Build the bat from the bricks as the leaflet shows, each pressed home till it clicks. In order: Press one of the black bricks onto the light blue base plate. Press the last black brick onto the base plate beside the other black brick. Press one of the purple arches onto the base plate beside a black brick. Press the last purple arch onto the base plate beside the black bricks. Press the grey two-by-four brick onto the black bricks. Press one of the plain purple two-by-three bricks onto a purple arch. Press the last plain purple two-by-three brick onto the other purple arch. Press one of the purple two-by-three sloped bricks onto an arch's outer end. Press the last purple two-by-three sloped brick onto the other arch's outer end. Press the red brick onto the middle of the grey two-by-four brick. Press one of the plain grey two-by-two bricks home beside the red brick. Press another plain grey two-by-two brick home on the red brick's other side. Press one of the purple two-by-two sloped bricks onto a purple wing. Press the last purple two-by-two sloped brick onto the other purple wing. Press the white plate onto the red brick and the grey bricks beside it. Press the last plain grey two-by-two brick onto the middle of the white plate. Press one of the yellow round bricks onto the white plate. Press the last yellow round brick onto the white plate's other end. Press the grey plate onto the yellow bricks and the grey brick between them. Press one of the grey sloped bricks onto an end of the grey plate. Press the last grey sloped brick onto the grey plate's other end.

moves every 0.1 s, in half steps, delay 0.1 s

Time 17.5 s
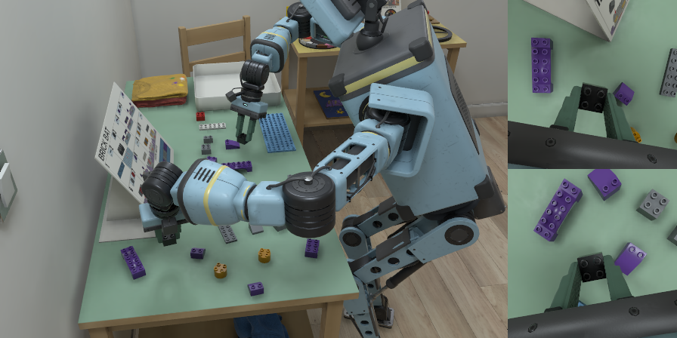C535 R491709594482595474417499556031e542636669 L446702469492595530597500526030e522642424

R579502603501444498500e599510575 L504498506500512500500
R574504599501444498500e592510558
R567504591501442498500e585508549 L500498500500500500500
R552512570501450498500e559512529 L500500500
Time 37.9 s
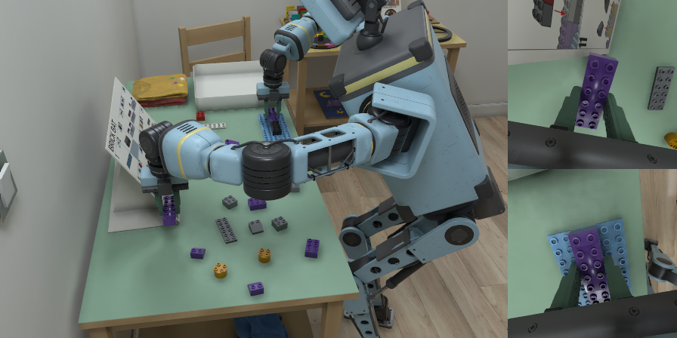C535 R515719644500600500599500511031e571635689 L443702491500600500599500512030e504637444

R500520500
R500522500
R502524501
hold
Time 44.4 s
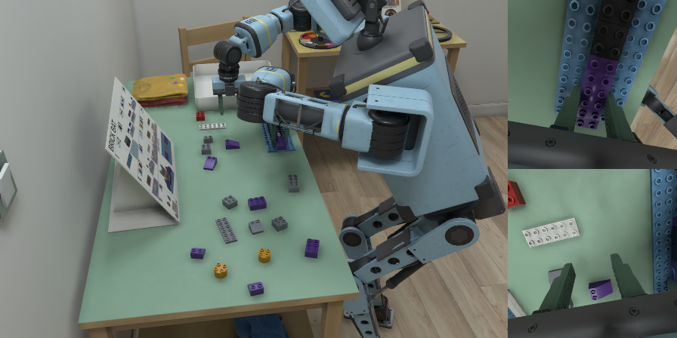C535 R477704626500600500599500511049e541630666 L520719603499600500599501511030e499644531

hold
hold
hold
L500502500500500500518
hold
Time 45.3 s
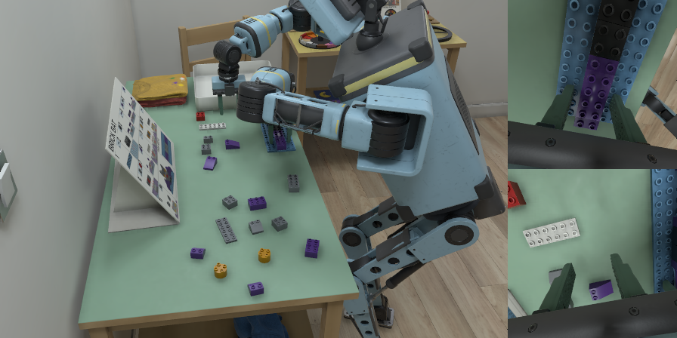C535 R477704626500600500599500511049e541630666 L520720603499600500599501511048e499645531

L500454496
L493456474
L488470447
L479482412
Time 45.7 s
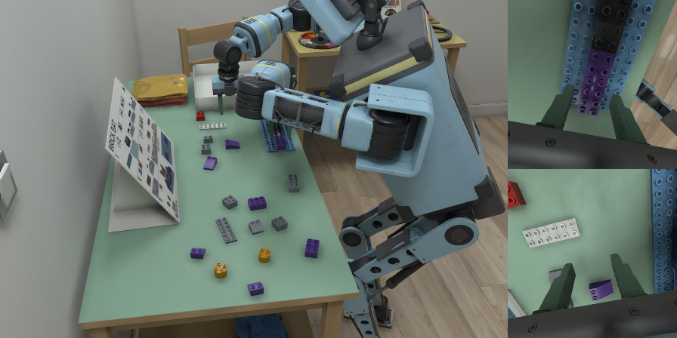C535 R477704626500600500599500511049e541630666 L519711600499600500599501511048e496639525

R502500496500496500500 L473488387
R510500485500474500500 L471492372
R520502468500448500500 L472494371e478478371
R537504438500424500500 L470494370
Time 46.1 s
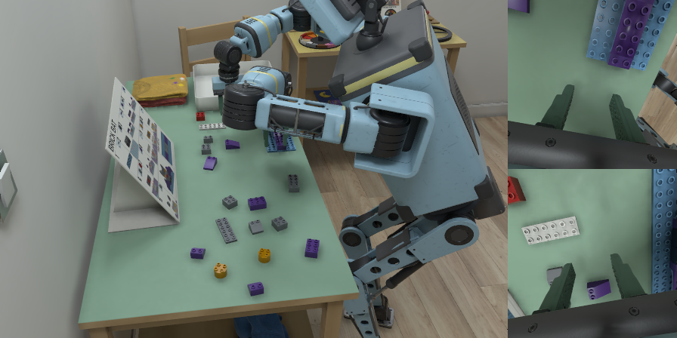C535 R478704625500600500598500519049e541630666 L514709579499600501599501511048e491637507

R552506412500408500500 L471494372
R564510398500402500500e483496476 L470494370
R564510393500400500500e475496465 L468492371
R564510393500400500500e471500459 L470492370
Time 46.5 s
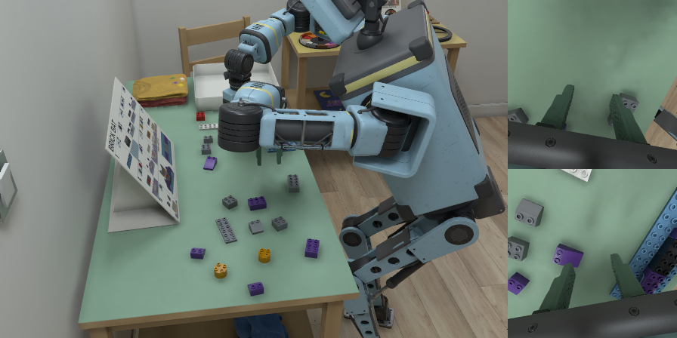C535 R489705607499600500567500575049e538630663 L508708551499600501599501511048e491634477

R562508392500400500500e467504450 L471490372
R564508393501402498500e463506439 L471490372
R564508393501400498500e461508434 L471490372
R564508391500400500500e463506426 L474492380
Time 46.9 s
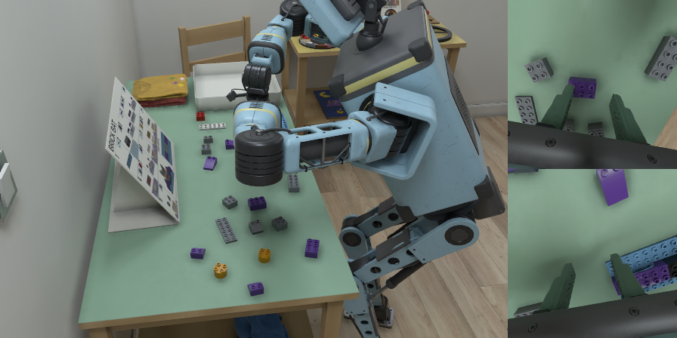C535 R504707581500600500488500599049e529631649 L501705519499600501599501511048e507634440

R565510389498400499500e465506416 L478494396
R564508391498400499500 L483494425
R561510398500400500500 L489496454
R552510412500400500500 L494498479
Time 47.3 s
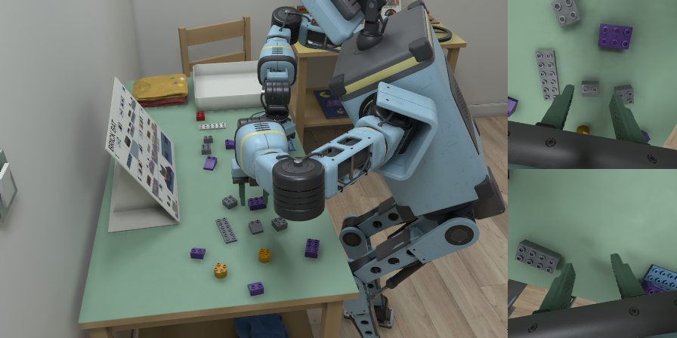C535 R517709561500600500429500571049e524632634 L497704501499600501599501511048e519637427

R541508429500404500500e488512429
R527512453498426499500e494506453
R514512476498452499500
R506508492500476500500
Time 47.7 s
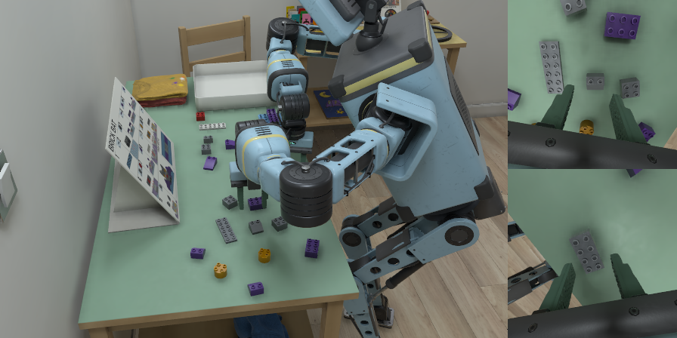C535 R526712545500600500400500507049e521635618 L496703498499600500599501511048e521637426

hold
hold
hold
R499518502500500500500
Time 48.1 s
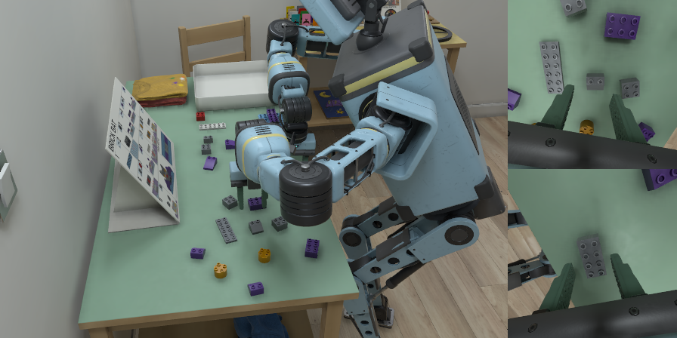C535 R527712544500600500400500500049e521635618 L496704498499600500599501511048e521637426

R501536503500498500500
R501538503
R499532502
R497522501
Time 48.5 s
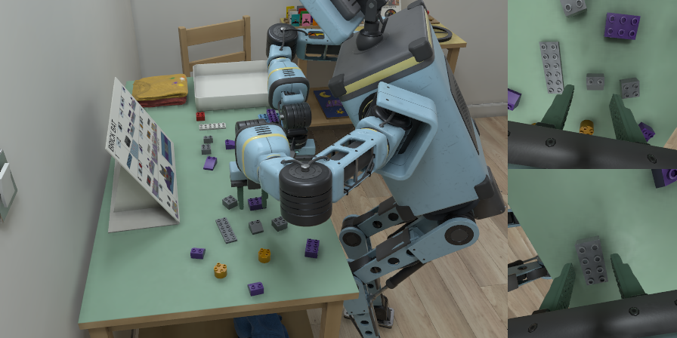C535 R527718545500600500400500499049e520639617 L496704498499600500599501511048e521637426

R500514500
hold
R500502500
hold
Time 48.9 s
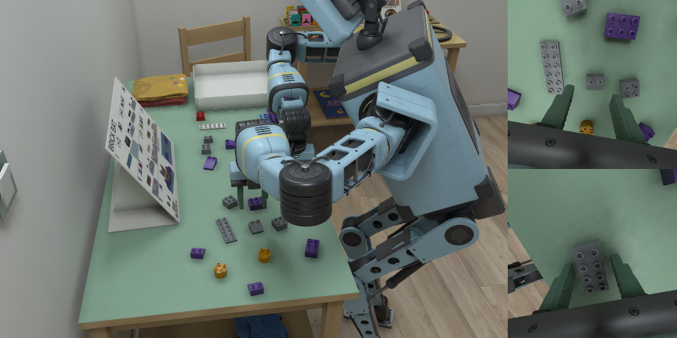C535 R527722545500600500400500499049e520641617 L496704498499600500599501511048e521637426

hold
R500500500500500500460
R500500500500500500460
R500500500500500500460
hold
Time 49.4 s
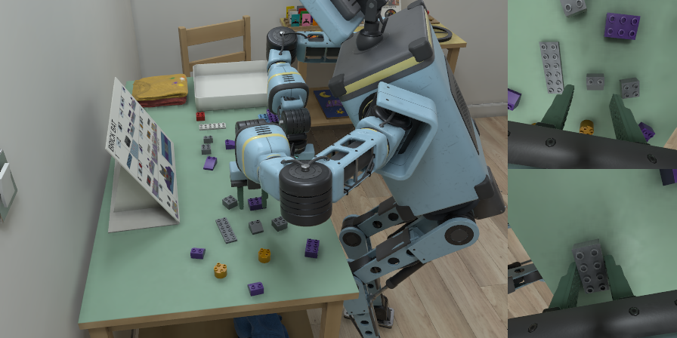C535 R527722545500600500400500499031e520641617 L496704498499600500599501511048e521637426

R500490500
R500474500
R498452513500504500500
R494428535500514500500e508454544
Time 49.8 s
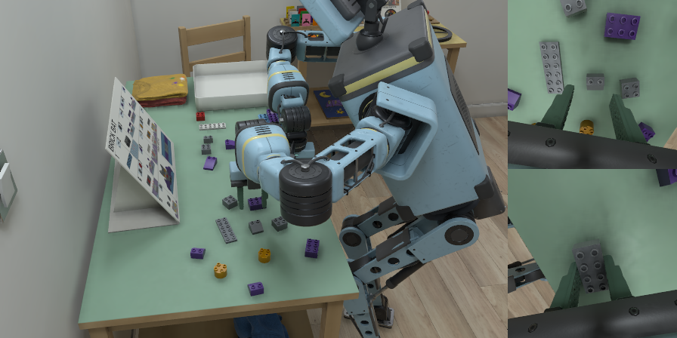C535 R527719545500600500400500499031e520640617 L496704498499600500599501511048e521637426

R490426557500522500500e513446564 L500500500
R488442574501528498500e520454577
R488462570501528498500e520470572
R491478551500522500500
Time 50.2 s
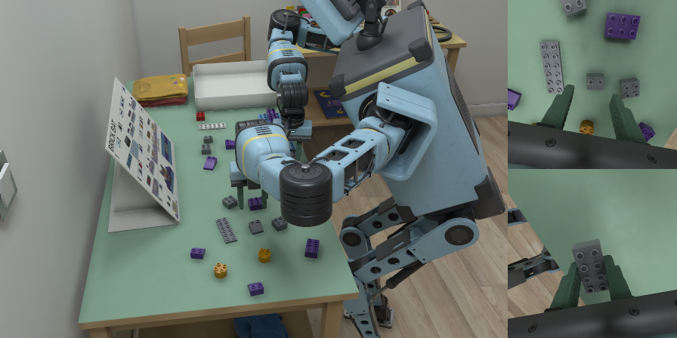C535 R525705556500600500401500514031e523630630 L496704498499600500599501511048e521638426

R496490527500512500500
R497498510
R499500502
hold
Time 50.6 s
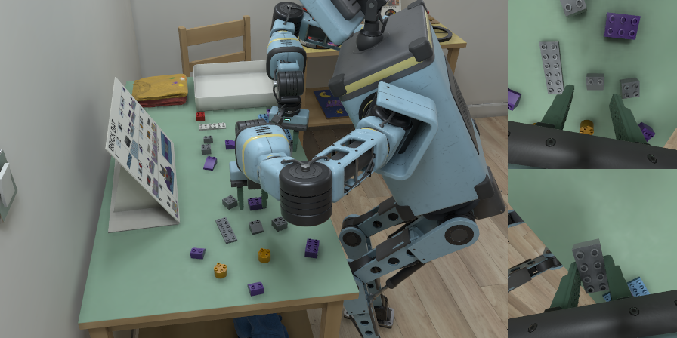C535 R524702563500600499403500524031e525628638 L496704498499600500599501511048e521637426

R500500500500502500500
hold
hold
B500499501
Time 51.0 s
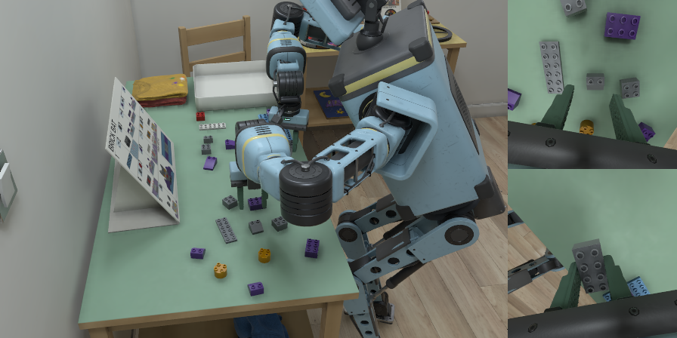C535 R524702563500600499403500525031e525628638 L496704498499600500599501511048e521637426

B501496503
B502492505
B502488507
B503484510
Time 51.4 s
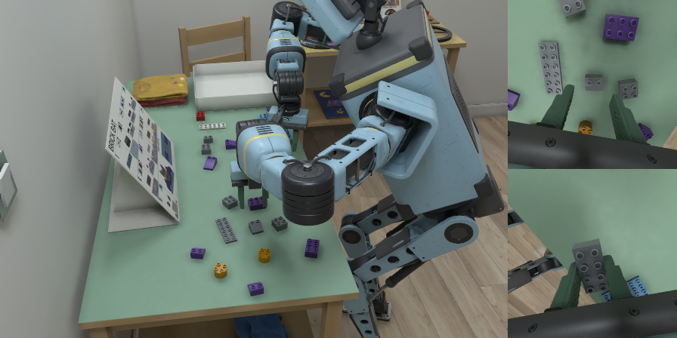C535 R523702565500600500403500524031e524628640 L497704500499600500599501513048e523637428

B504481513
B505478515
B506474517
B507471519
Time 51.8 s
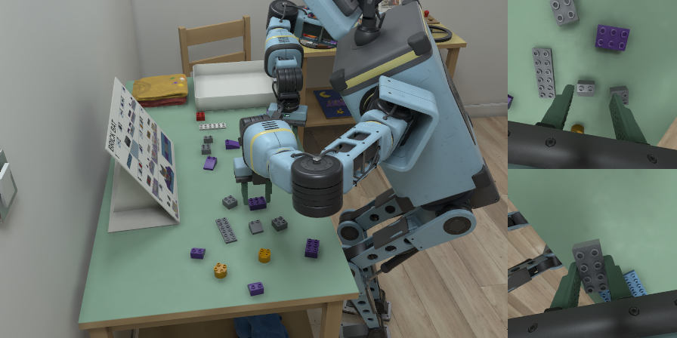C535 R523702570500600500402500520031e522628644 L499704504499600500599501516048e527637432

B507469521
B508467522
B508465524
B508464524
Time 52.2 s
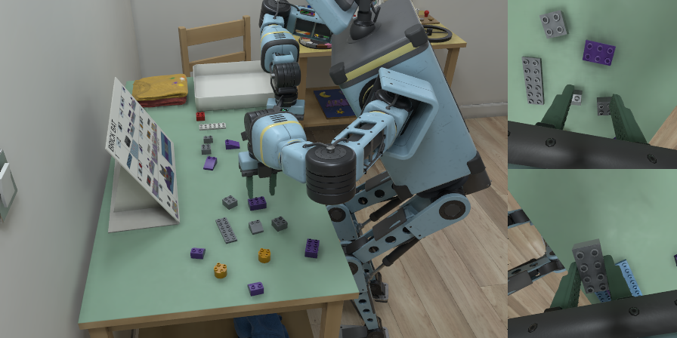C535 R522702579500600500401500514031e516628652 L502704511499600500597501523048e534637441

B509462525
B509462525
B509462525
B509462525
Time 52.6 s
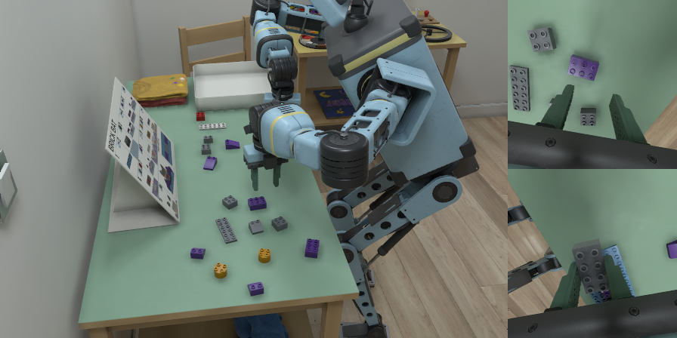C535 R520702589500600499400500506031e509628662 L505704520499600500595501530048e543637452

B509463525
B508464524
R500500500 B508466523
B507468522
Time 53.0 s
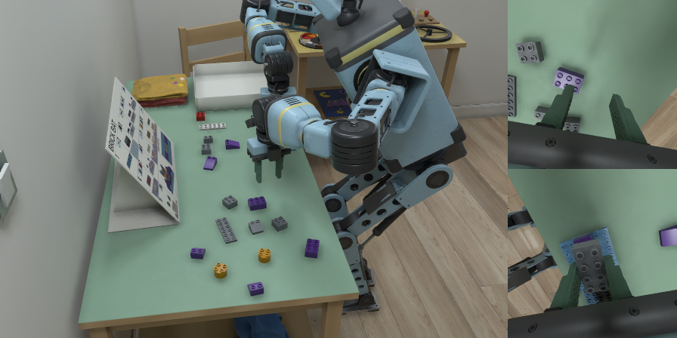C535 R517702600500600499400500498031e498628673 L508704530499600500593501538048e552637467

B507470520
B506473518
B506476516
B505479514
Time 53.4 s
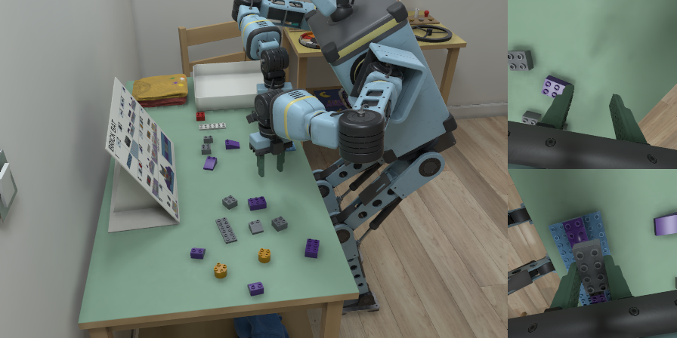C535 R514702608500600499400500492031e492628679 L509704537499600500590501543048e556637477

B504482512
B502486509
B502490506
B501495504
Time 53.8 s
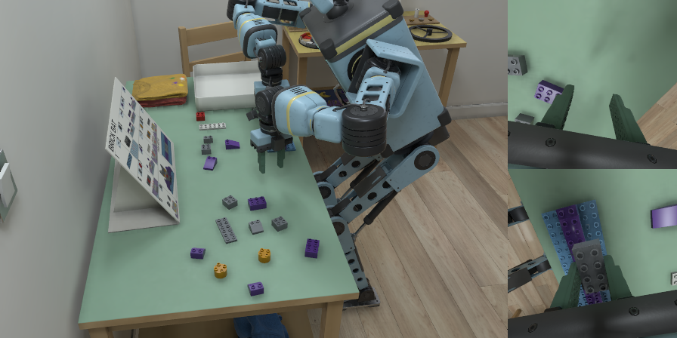C535 R513702611500600499401500490031e489628681 L510704541499600500589501545048e558637481

hold
hold
hold
hold
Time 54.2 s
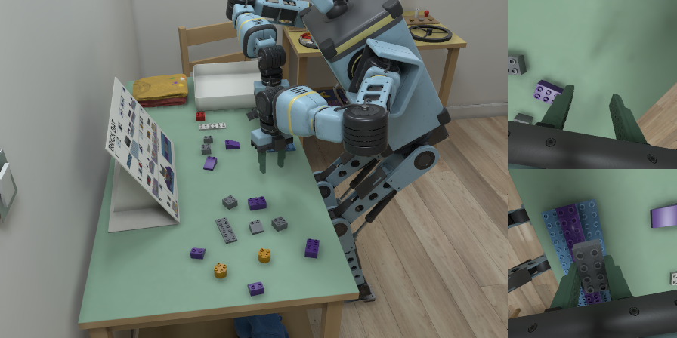C535 R513702611500600500401500489031e488628682 L510704541499600500589501546048e559637482

R504506515
R512514530
R519522547
R521528557
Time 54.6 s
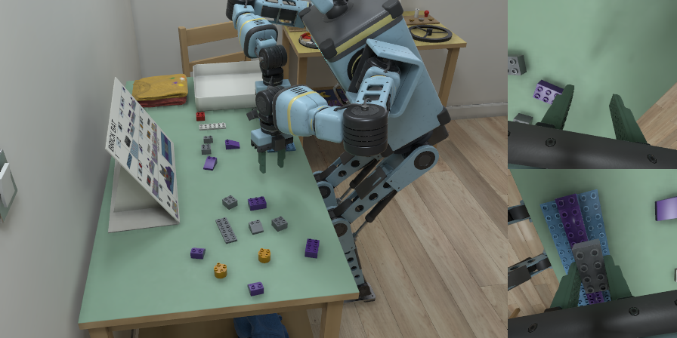C535 R515705617500600499401500489031e488629687 L510704541499600500589501546048e559637482

R517534546
R510536529
R505530513
R501520503
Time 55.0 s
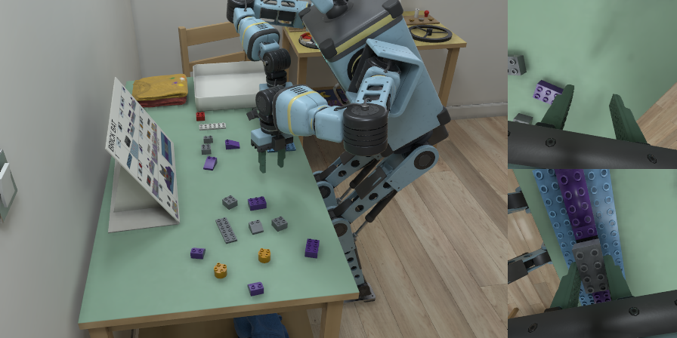C535 R517711625500600499401500489031e487632691 L510704541499600500589501546048e559637482

hold
R500502500
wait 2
R500502500
R500504500
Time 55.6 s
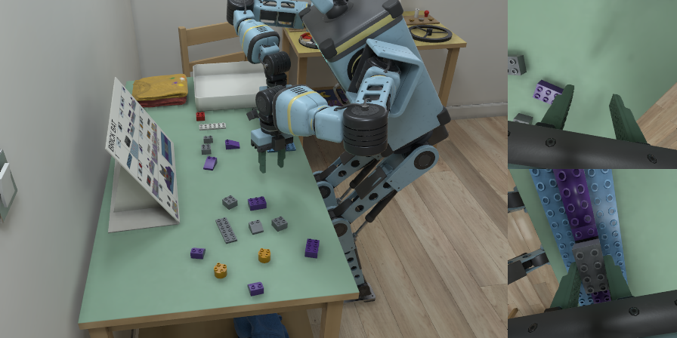C535 R517713625500600499401500489031e487634691 L510704541499600500589501546048e559637482

R500506500
R500506500
R500504500e501494494
R500504500e500494496 Le498500499
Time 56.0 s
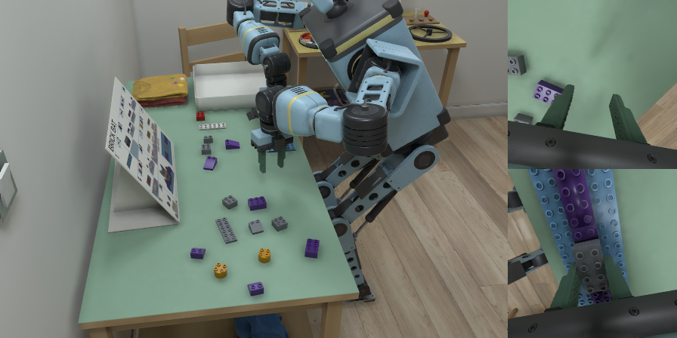C535 R517714625500600500401500489031e487635691 L510704541499600500589501546048e559637482

hold
R500502500
hold
R500502500
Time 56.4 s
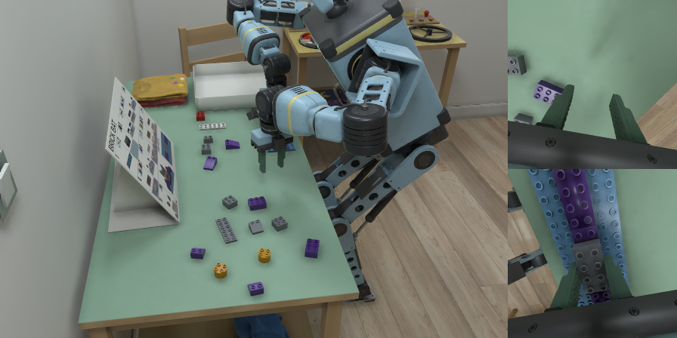C535 R517714625500600499401500489031e487634691 L510704541499600500589501546048e559637482

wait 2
R500508500
R500516500
R500522500
R500528500
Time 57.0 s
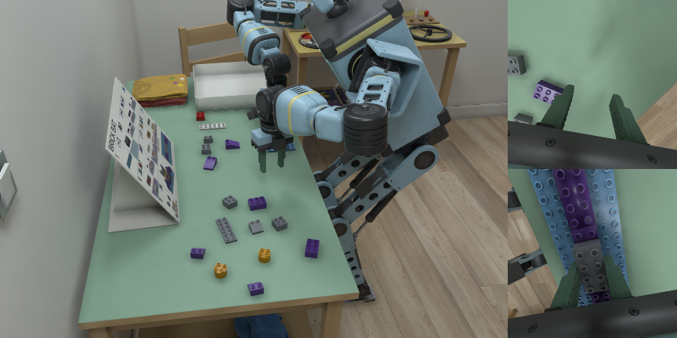C535 R517715625500600499401500489031e487634691 L510704541499600500589501546048e559637482

R500526500
R500528500
R500518500
R500506500
R500504500
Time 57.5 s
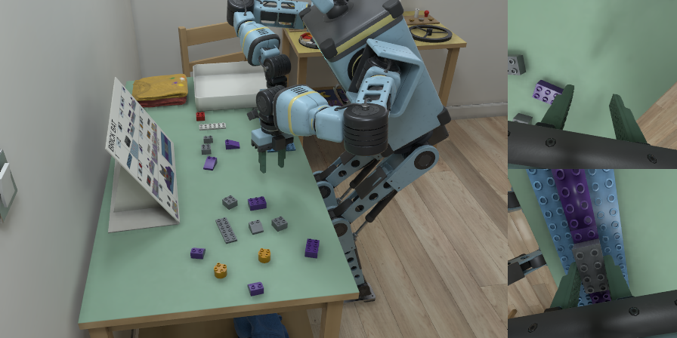C535 R517715625500600499401500489031e487635691 L510704541499600500589501546048e559637482

hold
hold
hold
R500504500501500498518
hold
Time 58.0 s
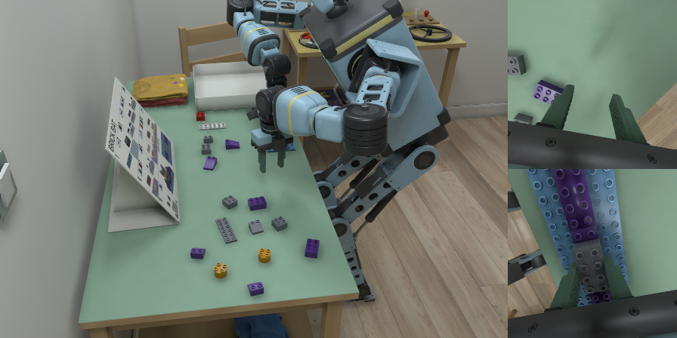C535 R517715625500600499401500489031e487635691 L510704541499600500589501546048e559637482

hold
hold
R500494500 L501500498
R500474500 L504502482504508502500
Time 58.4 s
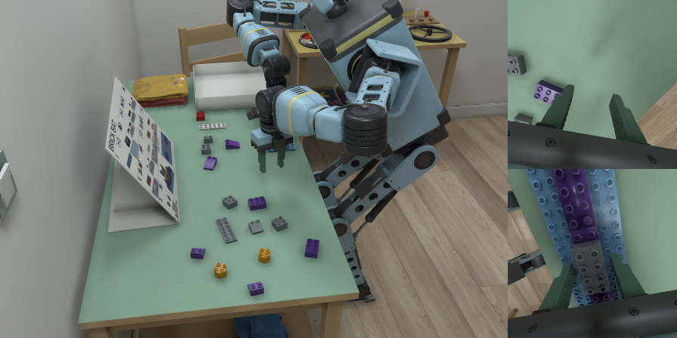C535 R517716625500600500401500489049e487635690 L510704541499600500589501546048e559637482

R498452499500496500500 L511504463507516504500
R485448490500474500500 L523506431509524504500
R464458478500448500500 L533510405512528503500
R440480464500432500500e501492489 L535510397512526503500
